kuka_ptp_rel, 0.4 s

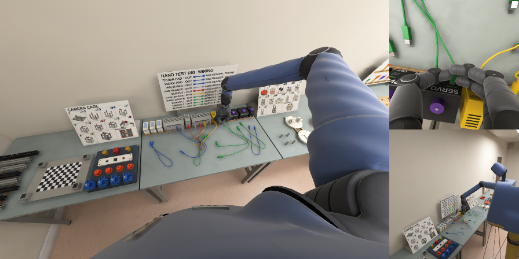R joints 88 41 -123 83 -59 2 37, 791 -400 47, -4 -4 -100, -11 99 -4, 0, tips 0 -14 160, 15 0 155, -15 14 162. Torso joints 875. Base. Head -12 52. Camera 130 -23 883, 60 -12 -79, -21 -98 0

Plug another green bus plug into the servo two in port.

PTP_REL {A1 0.02, A2 -0.15, A3 0.05, A4 -0.37, A5 -0.07, A6 0.20, A7 -0.17}
